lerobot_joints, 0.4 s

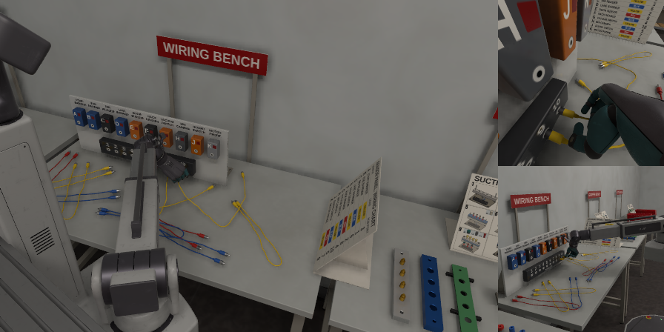R joints -47 84 189 -33 -78 137, 620 458 65, 37 34 -86, 29 -93 -24, 5, tips 18 30 104, 18 65 105, 6 36 86, -8 31 78, -18 32 70. Torso joints 680. Base. Camera -271 -493 1047, 68 45 -58, 59 -81 6
{"j1.pos": -47.3, "j2.pos": 83.9, "j3.pos": 188.9, "j4.pos": -33.3, "j5.pos": -78.5, "j6.pos": 137.5, "grip.pos": 6, "thumb_x.pos": 17.6, "thumb_y.pos": 30.3, "thumb_z.pos": 104.2, "index_x.pos": 18.3, "index_y.pos": 64.8, "index_z.pos": 104.8, "middle_x.pos": 6.1, "middle_y.pos": 36.5, "middle_z.pos": 86.4, "ring_x.pos": -8.4, "ring_y.pos": 31.1, "ring_z.pos": 78.1, "little_x.pos": -18.4, "little_y.pos": 32.1, "little_z.pos": 70.1, "t1.pos": 680.0, "forward.pos": 0.0, "left.pos": 0.0, "turn_left.pos": 0.0}

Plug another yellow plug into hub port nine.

{"j1.pos": -46.9, "j2.pos": 82.8, "j3.pos": 194.7, "j4.pos": -33.4, "j5.pos": -77.3, "j6.pos": 137.8, "grip.pos": 6, "thumb_x.pos": 17.6, "thumb_y.pos": 29.7, "thumb_z.pos": 103.9, "index_x.pos": 18.3, "index_y.pos": 64.9, "index_z.pos": 104.8, "middle_x.pos": 6.1, "middle_y.pos": 36.6, "middle_z.pos": 86.6, "ring_x.pos": -8.3, "ring_y.pos": 31.1, "ring_z.pos": 77.4, "little_x.pos": -18.2, "little_y.pos": 32.6, "little_z.pos": 70.3, "t1.pos": 680.0, "forward.pos": -0.1, "left.pos": 0.0, "turn_left.pos": 0.0}
